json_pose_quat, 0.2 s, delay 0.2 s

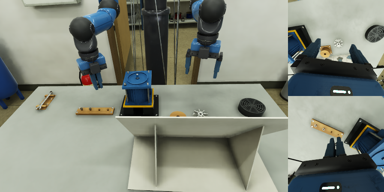R 486 -243 137, 0 0 -100, -56 83 0, 9. L 460 171 169, 0 0 -100, 34 94 0, 94. Camera 1042 -4 525, -78 -7 -63, -5 100 -6
{"right": {"position": [0.486, -0.243, 0.137], "rotation": [0.001, -0.292, 0.956, -0.002], "gripper": 0.009}, "left": {"position": [0.460, 0.171, 0.169], "rotation": [0.000, -0.171, -0.985, 0.000], "gripper": 0.094}}

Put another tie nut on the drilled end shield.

{"right": {"position": [0.482, -0.233, 0.164], "rotation": [-0.002, -0.427, 0.904, -0.001], "gripper": 0.007}}
